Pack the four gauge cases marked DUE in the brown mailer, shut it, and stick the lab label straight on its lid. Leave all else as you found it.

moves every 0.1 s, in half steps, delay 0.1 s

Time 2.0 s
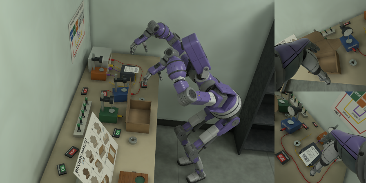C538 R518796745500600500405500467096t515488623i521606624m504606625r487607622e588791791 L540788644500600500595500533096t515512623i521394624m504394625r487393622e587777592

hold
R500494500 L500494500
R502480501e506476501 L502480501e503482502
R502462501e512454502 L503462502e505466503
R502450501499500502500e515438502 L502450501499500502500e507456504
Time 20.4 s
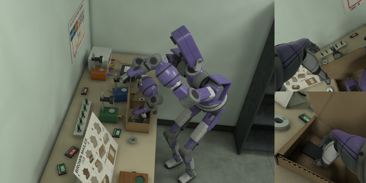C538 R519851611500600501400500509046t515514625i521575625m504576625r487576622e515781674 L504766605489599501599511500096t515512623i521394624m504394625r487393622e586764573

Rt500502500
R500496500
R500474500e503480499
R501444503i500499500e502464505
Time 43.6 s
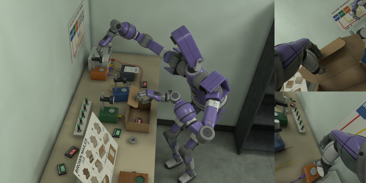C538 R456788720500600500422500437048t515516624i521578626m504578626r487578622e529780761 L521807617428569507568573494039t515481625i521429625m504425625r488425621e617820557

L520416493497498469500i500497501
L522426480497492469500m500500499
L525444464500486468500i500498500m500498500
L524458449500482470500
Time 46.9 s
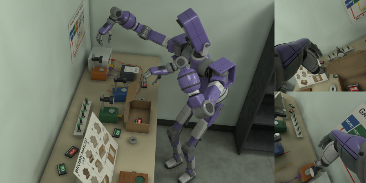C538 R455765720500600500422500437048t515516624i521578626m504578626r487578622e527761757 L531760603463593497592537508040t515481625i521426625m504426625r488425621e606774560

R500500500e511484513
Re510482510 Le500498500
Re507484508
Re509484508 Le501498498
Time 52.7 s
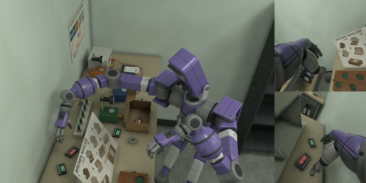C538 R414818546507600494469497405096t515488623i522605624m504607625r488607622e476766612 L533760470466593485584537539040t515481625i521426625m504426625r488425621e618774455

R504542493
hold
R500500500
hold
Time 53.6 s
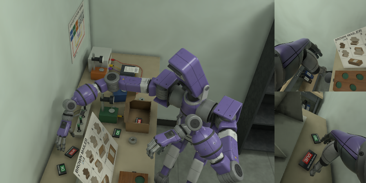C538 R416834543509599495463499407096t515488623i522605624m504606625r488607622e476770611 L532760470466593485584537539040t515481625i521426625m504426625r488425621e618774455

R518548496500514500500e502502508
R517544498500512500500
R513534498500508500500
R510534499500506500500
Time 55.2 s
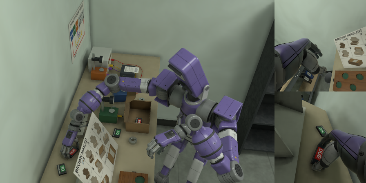C538 R421851542508599494451499413077t516500625i521590626m504594625r488590622e477773612 L533760470466593485584537539040t515481625i521426625m504426625r488425621e618774455

Rt500514501i500490500m500499500
R498504503503506499500i500492500
R494502510501514498500i500491500m500497501r500499500
R490500517501522498500
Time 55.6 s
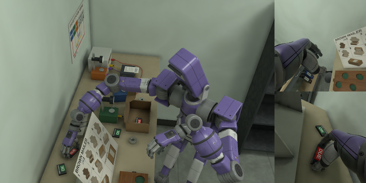C538 R421851542508599494449499414076t515501625i521589625m505594625r488591622e477773612 L533760470466593485584537539040t515481625i521426625m504426625r488425621e618774455

R490500522501526498500i499489500
R488500521500528500500
R488500521500528500500
R489500519501528498500
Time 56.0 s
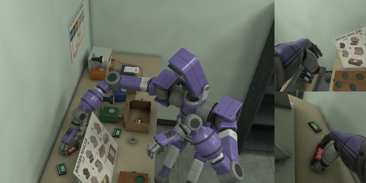C538 R419851546508599492435499424075t515501625i521589625m505592626r488591622e478771616 L533760470466593485584537539040t515481625i521426625m504426625r488425621e618774455

R489500519501528498500m499501500
R489500519502528501500
R491500520502528501500
R491500520500528500500
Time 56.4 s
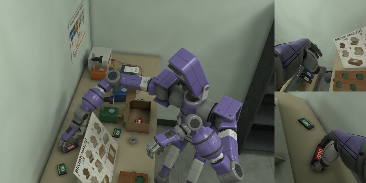C538 R416851551505599491419499441075t515501625i521589625m504593626r488591622e478770618 L533760470466593485584537539040t515481625i521426625m504426625r488425621e618774455

R491500520500530500500
R491502520500530500500t501512500i500490500m500498500
R491500520500528500500
R494500515501520498500e500494500
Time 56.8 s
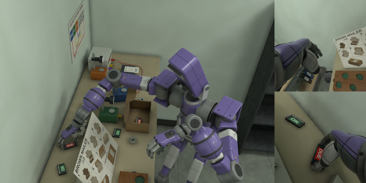C538 R415851554504599490410499457075t515501625i521589625m504592625r488591622e479770620 L533760470466593485584537539040t515481625i521426625m504426625r488425621e618774455

R496500507501510498500e499494497
R499500502500504500500e500496500
hold
hold
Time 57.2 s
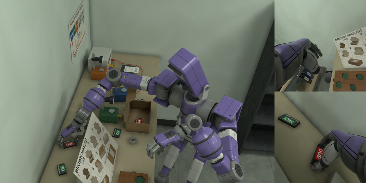C538 R414851556503599490406499466074t515501624i521589625m504591625r488591622e479769620 L532761470466593485584537539040t515481625i521426625m504426625r488425621e618774455

hold
Rt501506501i500495500r500499500
Rt500501500i500500501r500500501
Rt500499500i500501500m500501500r500501500
Rt500499500i500501500m500502500r500502500
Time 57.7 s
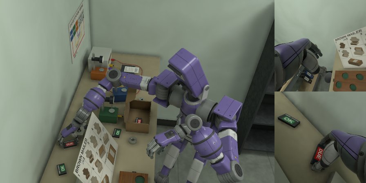C538 R414851557503599490406499466075t516500625i521589625m504591625r488591622e479769620 L532760470466593485584537539040t515481625i521426625m504426625r488425621e618774455

Rt500498500i500502500m500503500r500503499
Rt500497500i500503500m500504500r500503500
Rt500493500i500510500m500509500r500509500
Rt500495500
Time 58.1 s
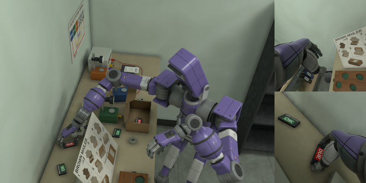C538 R414851557503599490406499466081t515497624i521592626m504594625r488594621e479769620 L532760470466593485584537539040t515481625i521426625m504426625r488425621e618774455

hold
hold
R500490500500498500500
R500470500
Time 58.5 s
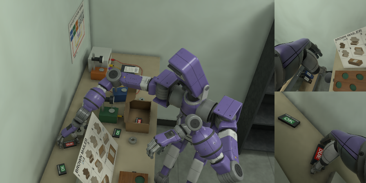C538 R414851557503599490406499466094t515492624i521601625m504602625r488601622e479769620 L532760470466593485584537539040t515481625i521426625m504426625r488425621e618774455

R499460502502490501500
R498468503505476503500
R497480501504466505500
R496488503506464506500
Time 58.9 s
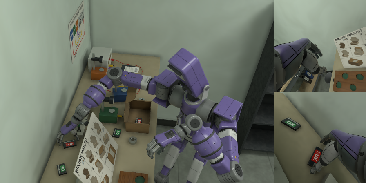C538 R414845557503600492409499458094t515493624i521601625m504602625r488601622e480767623 L533760470466593485584537539040t515481625i521426625m504426625r488425621e618774455

R498494503506466506500
R499494502506466506500
R501494503506466506500
R501496503506464506500
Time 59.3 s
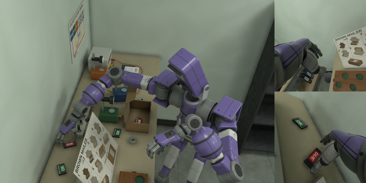C538 R413843557500600496421498439094t515493624i521601625m504602625r488601622e481767624 L532760470466593485584537539040t515481625i521426625m504426625r488425621e618774455

R501498503506464506500
R499498502506464506500
R499498502505464507500
R501498503505464507500
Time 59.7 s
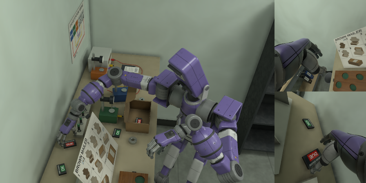C538 R413842558497600500440498420094t515493624i521601625m504602625r488601622e480768623 L532760470466593485584537539040t515481625i521426625m504426625r488425621e618774455

R501498503504464509500
R502500501502466508500
R502500501502466508500
R502500501504464509500
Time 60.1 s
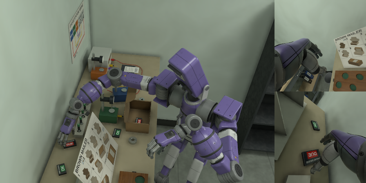C538 R413842558490599501465497406094t515493624i521601625m504602625r488601622e480769622 L533760470466593485584537539040t515481625i521426625m504426625r488425621e618774455

R502500501503466511500
R502500501500466512500
R501502503501466510500
R502500501501466510500e495500488
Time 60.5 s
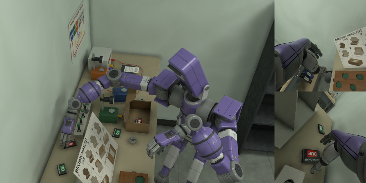C538 R413842559482598499491497400094t515492624i521601625m504602625r488601622e479770620 L533760470466593485584537539040t515481625i521426625m504426625r488425621e618774455

R502500501500466512500
R502500501500466512500
R502502501501466510500
R502502501501466510500
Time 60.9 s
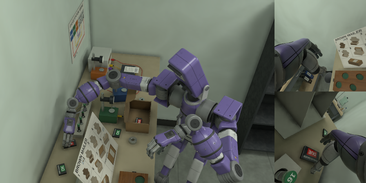C538 R413842559475597494516498401094t515493624i521601625m504602625r488601622e478770618 L533760470466593485584537539040t515481625i521426625m504426625r488425621e618774455

R500500500501474507500
R499500502500486504500
R500500500
hold
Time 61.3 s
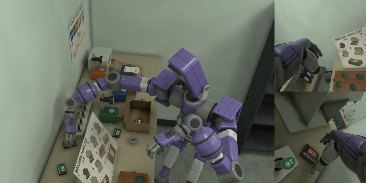C538 R413842559471595489534500406094t515493624i521601625m504602625r488601622e478772616 L532760470466593485584537539040t515481625i521426625m504426625r488425621e618774455

hold
R500516504498506495500t500505500i500494500m500495500r500495500
R499532506498512492500t500511500i500489500m500489500r500489500
R498538503497510494500t500511500i500489500m500488500r500488500
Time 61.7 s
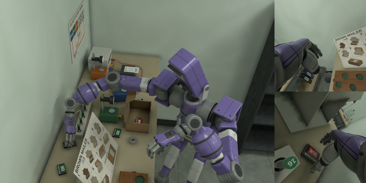C538 R413844559473596489532498405087t515496625i521597626m504599625r488598622e478772615 L533760470466593485584537539040t515481625i521426625m504426625r488425621e618774455

R499532502497506496500t500502500i499500500m500499500r500495500
R502528501t500514500i500492500m500496500r500496500
R502522501t499503500i500497500r500498500
R500514500t500512500i500494500
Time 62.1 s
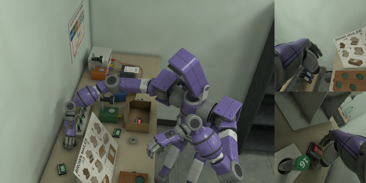C538 R413851559475596489528496404066t515508625i521588626m504591625r488589622e477776613 L533760470466593485584537539040t515481625i521426625m504426625r488425621e618774455

Rt500496500i500501500
hold
R500504500t500495500
Rt500499500i500499500m500497500r500497500
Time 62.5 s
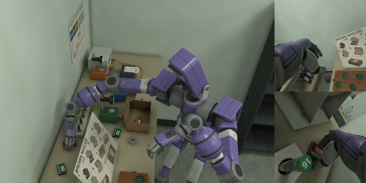C538 R413851559475596489528496404064t515509625i521587626m504588625r488588622e477776612 L533760470466593485584537539040t515481625i521426625m504426625r488425621e618774455

R499504502503500499500t500506500i500493500m500492500r500492500
R499502502506500501500t501508500i500490500m500488500r500488500
R500502500504500500500t501509500i500490500m500488500r500488500
R499502502t500509500i500489500m500488500r500488500
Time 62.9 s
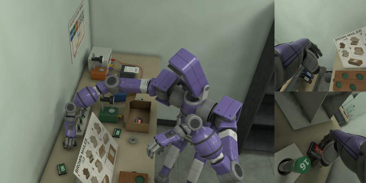C538 R413851559475596492528499404051t515514625i521581626m504578626r488578622e477776612 L533760470466593485584537539040t515481625i521426625m504426625r488425621e618774455

Rt500502500m500499500r500496500
Rt501512498i500496499m500497498
Rt502527493i500490497m501493497
Rt503536488i500484495m501488496
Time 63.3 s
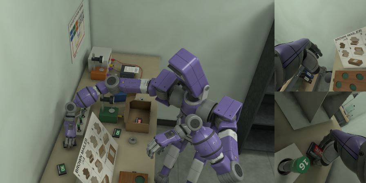C538 R413851559475596492528499404045t515516625i520575626m504576626r488572622e477776612 L533760470466593485584537539040t515481625i521426625m504426625r488425621e618774455

Rt502533490i500482496
Rt501534489i500477495m500482496r500496500
Rm500482495
hold
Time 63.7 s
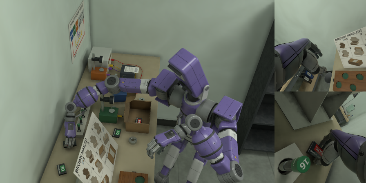C538 R413851559475596492528499404042t516519624i521576625m504576626r488570622e477776612 L533760470466593485584537539040t515481625i521426625m504426625r488425621e618774455

hold
R499486502
R499468502
R500454500t501532490i500481496m501485496
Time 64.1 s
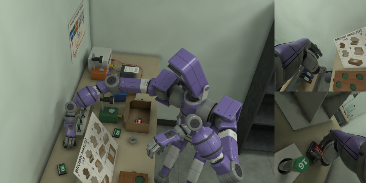C538 R413850560475596492528499404042t516519624i521576625m503576625r488568622e477775613 L532761470466593485584537539040t515481625i521426625m504426625r488425621e618774455

R500446500500502500500t500524494i499484497m501490498
R497430496500504500500t500528492i499482496m501489497
R495414493500508500500t501531490i499479495m501487496
R492400489501512498500t502535488i499477494m501486496
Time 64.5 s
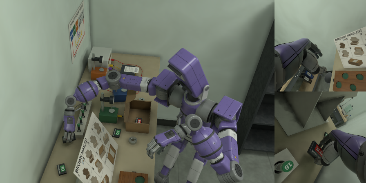C538 R413839559475596492527499404041t516520624i521577626m504574625r488568622e478771617 L532760470466593485584537539040t515481625i521426625m504426625r488425621e618774455

R493400487501512498500
R494398483500512500500
R496396479497512501500
R500396475496514500500e497472498
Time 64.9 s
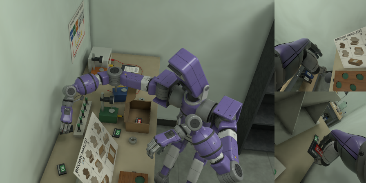C538 R411815556474596495517500401040t516520624i521577626m504574626r488568622e479766620 L532760470466593485584537539040t515481625i521426625m504426625r488425621e618774455

R503398470496514500500t501533489
R506396464494512499500
R511398460494512499500
R517402452493514501500
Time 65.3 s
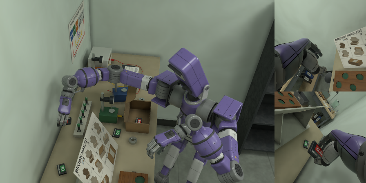C538 R412793550474596494507495400040t515520624i521577626m504574626r488568622e478760618 L532760470466593485584537539040t515481625i521426625m504426625r488425621e618773455

R529412445491516500500
R543428435491516500500t502532490i499478495
R556446428493514501500
R565460422493514501500e499484493 Le500498500
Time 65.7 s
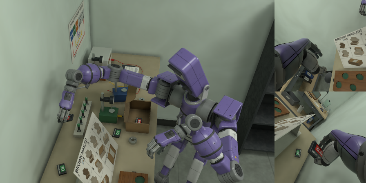C538 R419775537473596491496490401040t515520624i521577626m504574626r488568622e478756616 L533760470466593485584537539040t515481625i521426625m504426625r488425621e618773455

R571470418491514500500e499484490
R572476417490514501500e496488482
R565480422493514501500e493488471
R541486447496508500500e497488477
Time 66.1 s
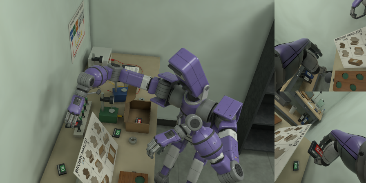C538 R432770522472595489487485402040t515520624i521577626m504574626r488568622e477753613 L533760470466593485584537539040t515481625i521426625m504426625r488425621e618773455

R514494483
R500500500498500499500
hold
hold
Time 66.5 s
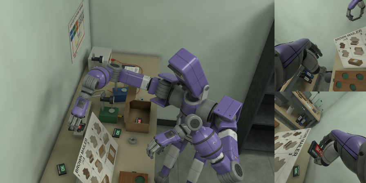C538 R438768515471595488483482403040t515520624i521577626m504574626r488568622e477752610 L532760470466593485584537539040t515481625i521426625m504426625r488425621e618773455

B498500496
B495499488
B492498479
B488498471
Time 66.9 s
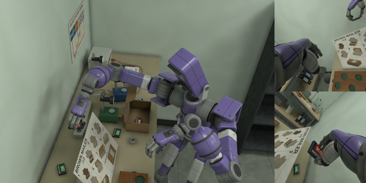C538 R437768519471595489481483403040t515520624i521577626m504574626r488568622e478752612 L531761472466593486585537537040t515481625i521426625m504426625r488425621e616773456

B485498462
B482497454
B479496448
B476496441
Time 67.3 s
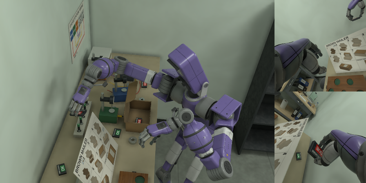C538 R435768545470595492469482406040t515520624i521577626m504574626r488568622e485752630 L523761487464593490589537526040t515481625i521426625m504426625r488425621e607773460

B474497436
B472496430
B470496425
B468496421
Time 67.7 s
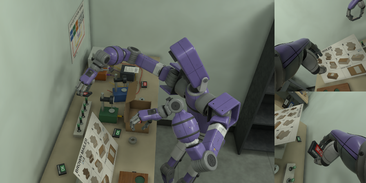C538 R439768588469595498452482414040t515520624i521577626m504574626r488568622e504752660 L513761514463593497592537508040t515481625i521426625m504426625r488425621e591773470

B467496419
B467496418
B466496416
B466496415
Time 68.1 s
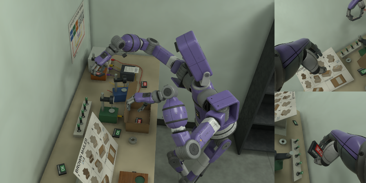C538 R455768638469595505433482428040t515520624i521577626m504574626r488568622e535752692 L509760548463593506592537486040t515481625i521426625m504426625r488425621e574773486

B467496416
B468496419
B468496422
B469496425
